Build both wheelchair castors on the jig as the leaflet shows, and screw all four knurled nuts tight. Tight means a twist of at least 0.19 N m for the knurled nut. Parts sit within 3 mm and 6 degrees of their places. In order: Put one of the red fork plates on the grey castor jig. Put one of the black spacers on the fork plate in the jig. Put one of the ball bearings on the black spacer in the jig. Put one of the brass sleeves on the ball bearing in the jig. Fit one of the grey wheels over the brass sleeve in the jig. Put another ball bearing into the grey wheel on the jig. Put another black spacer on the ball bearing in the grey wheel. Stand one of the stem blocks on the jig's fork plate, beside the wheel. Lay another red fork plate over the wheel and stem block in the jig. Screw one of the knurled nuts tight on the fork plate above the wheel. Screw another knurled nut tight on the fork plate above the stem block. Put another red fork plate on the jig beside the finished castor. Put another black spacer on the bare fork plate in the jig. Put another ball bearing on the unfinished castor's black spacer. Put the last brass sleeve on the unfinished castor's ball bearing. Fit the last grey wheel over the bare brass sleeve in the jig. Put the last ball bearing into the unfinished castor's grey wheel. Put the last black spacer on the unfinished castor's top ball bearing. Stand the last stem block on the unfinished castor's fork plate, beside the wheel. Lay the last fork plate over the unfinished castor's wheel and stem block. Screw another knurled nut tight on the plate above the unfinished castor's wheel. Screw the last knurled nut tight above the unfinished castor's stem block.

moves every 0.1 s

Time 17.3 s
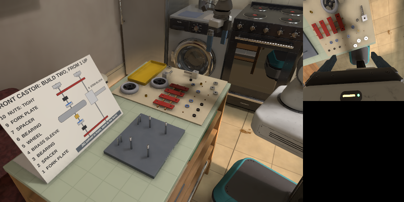C537 R574600488500600500570500572110e646502445

hold
B502500506
B506500521
B511500541
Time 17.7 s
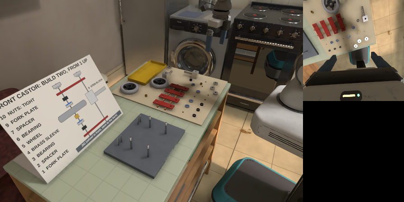C537 R572600487500600500568500573110e646502446

R499500499 B514501556
B514501560
B511501551
hold
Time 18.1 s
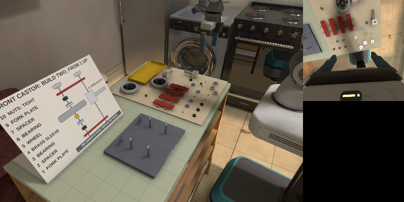C537 R563600480500600500560500580110e641502447

R501500500
hold
R501500501
hold
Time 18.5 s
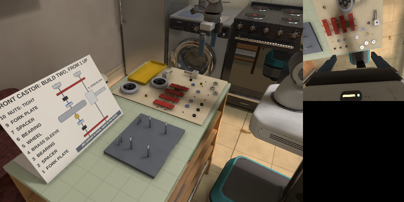C537 R562600479500600500559500581110e640502447

hold
hold
R495512504500499500460 B500500500
R489526509500498500460
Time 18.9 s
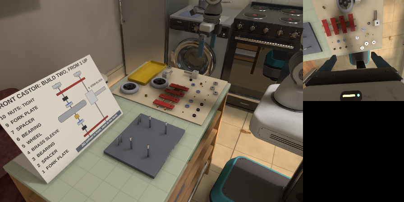C537 R561603480500600500558500581107e639502447

R485539514500498500460
R484544515500498500460
R483547514500497500460
R481547514500497500460
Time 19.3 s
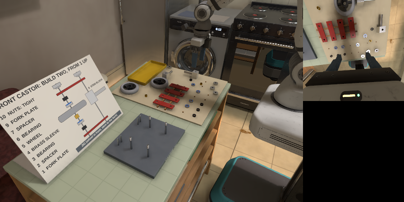C537 R554622486501600500555500583071e624506454

R481546514500497501468
R482545514501497501500
R480544514501497501500
R478543515500497500500
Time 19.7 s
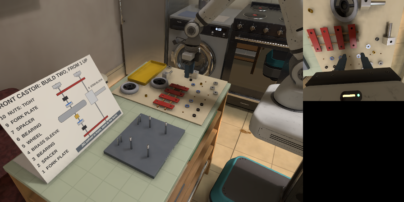C537 R546640491500600500552500586044e607514462

R478536515
R479527514
R484517510
R490511507
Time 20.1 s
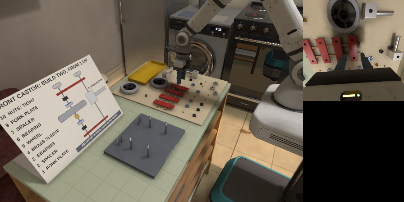C537 R539650496501600500551500586044e595523469

R496505504
hold
hold
hold
R500500500
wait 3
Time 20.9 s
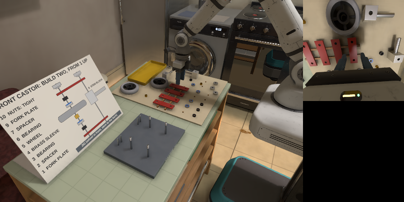C537 R538651497501600500551500586044e594524470

R499505500
R498515500
R498522500
R499521500
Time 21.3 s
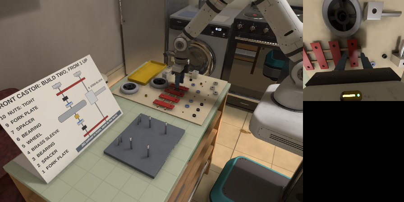C537 R537658497501600500551500586044e591527471

R499513500501500501474
R500506500
hold
hold
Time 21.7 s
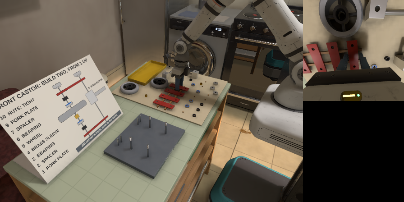C537 R537660497500600501551499586030e589528472

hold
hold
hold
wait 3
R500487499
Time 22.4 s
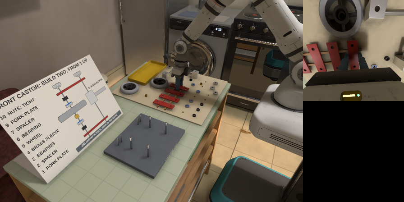C537 R537660497500600501551499586029e590528472

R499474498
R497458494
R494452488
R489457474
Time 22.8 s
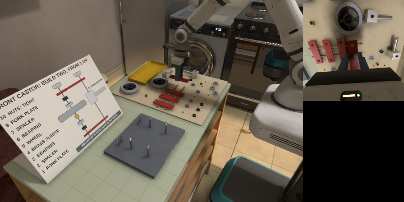C537 R535643494500600501551499586030e596521467

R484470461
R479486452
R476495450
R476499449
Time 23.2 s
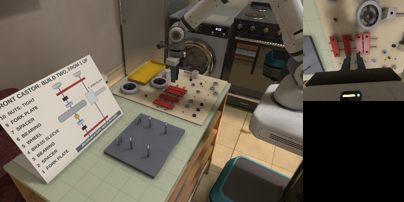C537 R527637474500600501551499586018e597519457

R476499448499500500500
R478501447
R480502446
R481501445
